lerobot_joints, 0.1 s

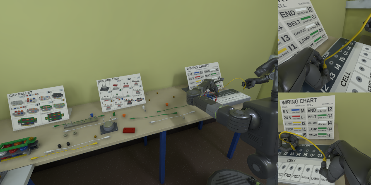R joints 120 83 -101 106 -73 44 -143, 540 -324 898, 6 64 -76, 100 -10 0, 2, tips 18 33 107, 18 56 108, 7 45 62, -10 43 56, -22 41 51. L joints 99 13 -86 73 91 -42 36, 611 -131 838, -23 -49 -84, -86 51 -5, 2, tips 19 -34 107, 19 -56 108, 6 -45 63, -10 -42 56, -22 -42 51. Torso joints 139. Base. Camera -376 812 1496, 88 -15 -46, -20 -98 -6
{"right_j1.pos": 119.5, "right_j2.pos": 83.0, "right_j3.pos": -100.7, "right_j4.pos": 105.7, "right_j5.pos": -72.7, "right_j6.pos": 43.8, "right_j7.pos": -143.3, "right_grip.pos": 2, "right_thumb_x.pos": 17.8, "right_thumb_y.pos": 33.4, "right_thumb_z.pos": 106.8, "right_index_x.pos": 18.5, "right_index_y.pos": 56.0, "right_index_z.pos": 108.4, "right_middle_x.pos": 6.8, "right_middle_y.pos": 44.8, "right_middle_z.pos": 62.4, "right_ring_x.pos": -9.9, "right_ring_y.pos": 43.1, "right_ring_z.pos": 55.8, "right_little_x.pos": -21.6, "right_little_y.pos": 41.4, "right_little_z.pos": 50.6, "left_j1.pos": 99.2, "left_j2.pos": 13.3, "left_j3.pos": -85.6, "left_j4.pos": 72.6, "left_j5.pos": 91.2, "left_j6.pos": -41.9, "left_j7.pos": 36.2, "left_grip.pos": 2, "left_thumb_x.pos": 19.3, "left_thumb_y.pos": -33.5, "left_thumb_z.pos": 106.6, "left_index_x.pos": 18.6, "left_index_y.pos": -56.0, "left_index_z.pos": 107.7, "left_middle_x.pos": 6.1, "left_middle_y.pos": -44.5, "left_middle_z.pos": 63.1, "left_ring_x.pos": -9.8, "left_ring_y.pos": -42.4, "left_ring_z.pos": 56.1, "left_little_x.pos": -21.7, "left_little_y.pos": -41.7, "left_little_z.pos": 50.7, "t1.pos": 138.7, "forward.pos": 0.0, "left.pos": 0.0, "turn_left.pos": 0.0}

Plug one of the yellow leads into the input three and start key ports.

{"right_j1.pos": 119.6, "right_j2.pos": 83.0, "right_j3.pos": -100.6, "right_j4.pos": 105.7, "right_j5.pos": -72.7, "right_j6.pos": 43.9, "right_j7.pos": -143.3, "right_grip.pos": 0, "right_thumb_x.pos": 17.4, "right_thumb_y.pos": 36.2, "right_thumb_z.pos": 105.0, "right_index_x.pos": 19.7, "right_index_y.pos": 50.2, "right_index_z.pos": 105.2, "right_middle_x.pos": 6.8, "right_middle_y.pos": 44.8, "right_middle_z.pos": 62.4, "right_ring_x.pos": -10.3, "right_ring_y.pos": 42.7, "right_ring_z.pos": 55.8, "right_little_x.pos": -21.1, "right_little_y.pos": 41.1, "right_little_z.pos": 50.9, "left_j1.pos": 99.1, "left_j2.pos": 13.1, "left_j3.pos": -84.8, "left_j4.pos": 71.9, "left_j5.pos": 92.6, "left_j6.pos": -42.9, "left_j7.pos": 35.4, "left_grip.pos": 0, "left_thumb_x.pos": 19.3, "left_thumb_y.pos": -34.0, "left_thumb_z.pos": 106.1, "left_index_x.pos": 19.1, "left_index_y.pos": -55.0, "left_index_z.pos": 107.2, "left_middle_x.pos": 6.1, "left_middle_y.pos": -44.6, "left_middle_z.pos": 63.2, "left_ring_x.pos": -10.0, "left_ring_y.pos": -42.7, "left_ring_z.pos": 56.0, "left_little_x.pos": -21.0, "left_little_y.pos": -40.9, "left_little_z.pos": 51.1, "t1.pos": 138.5, "forward.pos": 0.0, "left.pos": 0.0, "turn_left.pos": 0.0}
